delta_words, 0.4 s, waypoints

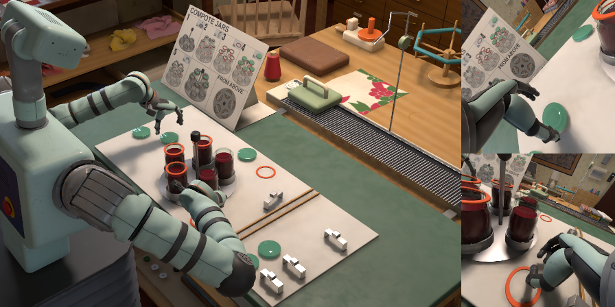R -73 1164 1305, -27 90 33, 77 0 64, 9, tips 14 24 91, 14 55 92, 5 36 62. L -208 1133 1668, 0 100 0, -77 0 -64, 72, tips 13 3 104, 18 -82 105, 4 -82 105. Base. Camera 1195, -1 60 80, 100 1 0

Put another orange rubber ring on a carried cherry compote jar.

R right 1 down 24 tipaway 0 close 1t499500500i500500500m500500499 L right 0 close 1t500500500m500500500 B500500500
